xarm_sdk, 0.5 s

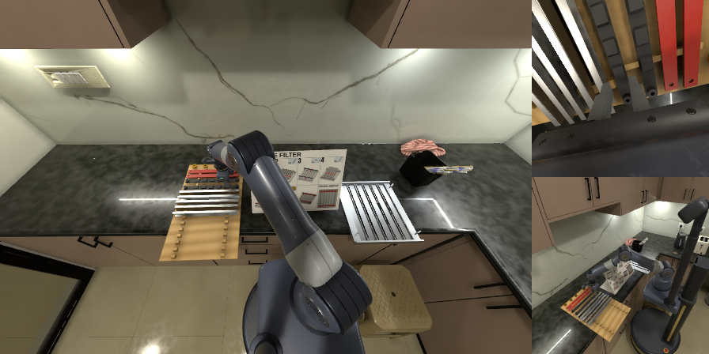R 555 350 63, 0 0 -100, 100 3 0, 27. Base. Head 0 52. Camera 17 155 786, 62 0 -78, 0 -100 0
arm.set_servo_cartesian([554.7, 349.8, 62.7, -180.0, 0.2, 91.5])
arm.set_gripper_position(207)
base.move(0.0, 0.0, 0.0)
head.move(0.0, 51.5)

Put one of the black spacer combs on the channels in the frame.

arm.set_servo_cartesian([554.9, 359.2, 40.4, -179.9, 0.2, 91.5])
base.move(0.2, 0.0, 0.0)
